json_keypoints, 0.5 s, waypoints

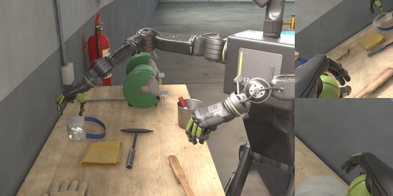R 565 -552 111, 16 -11 -98, 81 -55 20, 62, tips 15 8 125, 24 85 125, 6 86 126, -10 40 66, -21 39 59. L 497 25 182, 5 -23 -97, -69 70 -20, 6, tips 15 -36 125, 24 -57 125, 6 -57 125, -10 -40 66, -22 -39 60. Camera 1171 486 648, -66 -65 -38, -70 71 -2
{"right": {"points": [545.4, -538.7, 229.1, 531.3, -529.5, 103.4, 598.3, -574.6, 119.5], "thumb": [15.2, 8.0, 124.7], "index": [24.2, 85.1, 125.3], "middle": [6.1, 85.7, 125.7], "ring": [-10.1, 40.1, 66.1], "little": [-21.0, 38.5, 59.4]}, "left": {"points": [491.2, 52.4, 299.1, 488.2, 33.7, 179.9, 506.0, 15.7, 185.0], "thumb": [14.8, -36.3, 124.7], "index": [23.6, -57.5, 125.0], "middle": [6.1, -57.0, 125.2], "ring": [-10.1, -39.8, 65.9], "little": [-21.5, -38.9, 59.7]}}

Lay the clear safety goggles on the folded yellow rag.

{"right": {"points": [545.6, -541.5, 185.9, 531.4, -533.4, 60.2, 598.9, -576.7, 76.4], "thumb": [15.3, 8.1, 124.7], "index": [24.2, 85.2, 125.3], "middle": [6.1, 85.6, 125.7], "ring": [-10.2, 40.1, 66.2], "little": [-20.7, 38.5, 59.4]}, "left": {"points": [491.2, 52.5, 299.1, 488.0, 33.7, 179.9, 506.0, 15.6, 185.1], "thumb": [14.6, -35.9, 124.4], "little": [-21.3, -38.8, 59.7]}}
